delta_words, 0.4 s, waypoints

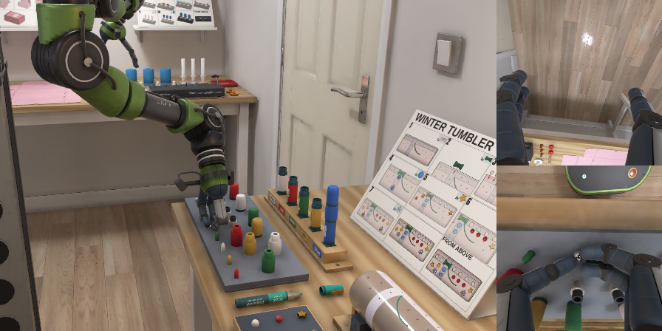R -67 519 1052, 0 100 0, -39 0 92, 4, tips 0 -12 128, 12 10 130, -12 8 129. L -472 280 1875, 0 100 0, -93 0 -36, 126, tips 0 75 145, 12 -74 147, -12 -74 147. Base. Camera 519, 1 33 94, 100 -2 0

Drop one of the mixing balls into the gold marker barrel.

R right 6 up 55 near 1 ccw 1 close 3t500502499i500498499m500500500 L right 0 tipaway 0 B500500500
